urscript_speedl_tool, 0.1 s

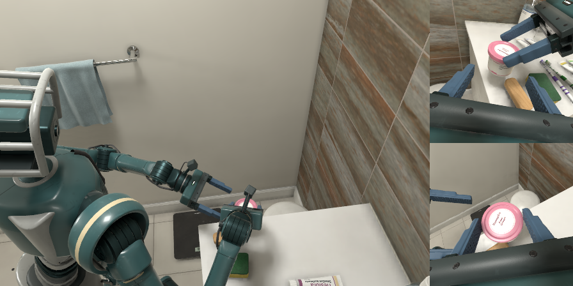R 38 876 583, 16 65 74, 98 -1 -20, 70. L -30 888 615, 88 35 -32, -34 0 -94, 88. Camera 1002, -4 71 70, 100 6 0

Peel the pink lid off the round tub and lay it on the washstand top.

speedl(in_tool([0.000, 0.000, 0.000, 0.00, 0.00, 0.00]), a=5) # right
rq_move(118) # right
speedl(in_tool([-0.001, 0.002, 0.005, 0.00, 0.00, 0.00]), a=5) # left
rq_move(51) # left
